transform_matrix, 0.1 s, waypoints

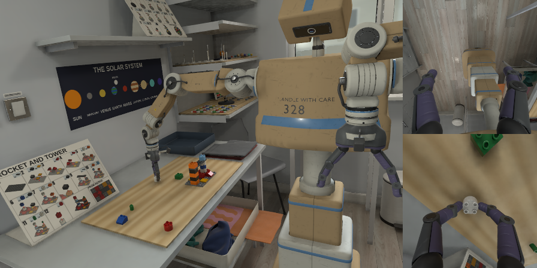R 56 -737 37, 0 -1 -100, 66 75 0, 27, tips 0 -21 146, 0 22 146. L 391 120 280, 0 0 -100, 0 -100 0, 126, tips 0 75 146, 0 -74 147. Base. Camera 1032 101 591, -84 -48 -27, -47 88 -10
right matrix: -0.752 0.659 0.003 0.056 0.659 0.752 -0.007 -0.737 -0.007 -0.003 -1.000 0.037; gripper: 0.027; thumb: 0.000 -0.021 0.146; index: 0.000 0.022 0.146
left matrix: 1.000 0.000 -0.002 0.391 0.000 -1.000 0.002 0.120 -0.002 -0.002 -1.000 0.280; gripper: 0.126; thumb: 0.000 0.075 0.146; index: 0.000 -0.074 0.147
base: 0.000 0.000 0.000

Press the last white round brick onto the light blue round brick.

right matrix: -0.656 0.755 0.002 0.030 0.755 0.656 -0.007 -0.698 -0.006 -0.003 -1.000 0.079; gripper: 0.013; thumb: 0.000 -0.012 0.143; index: 0.000 0.008 0.142
left matrix: 1.000 0.000 -0.001 0.391 0.000 -1.000 0.001 0.120 -0.001 -0.001 -1.000 0.280
base: 0.001 0.000 0.000
